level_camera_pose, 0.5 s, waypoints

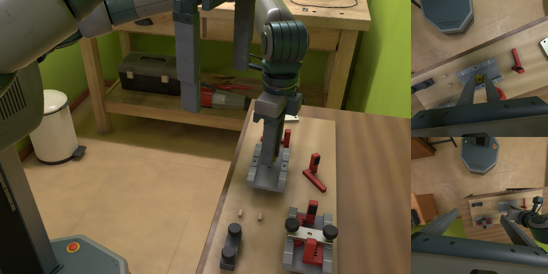R 16 257 488, 0 100 0, 52 0 85, 128. L 138 530 658, 0 100 0, 48 0 88, 26. Base. Camera 608, 0 59 81, 100 1 0
R504564372500600500552500585128 L534633414500600500548500588026 B500500500

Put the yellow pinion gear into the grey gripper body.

L534634415500600500549500587018
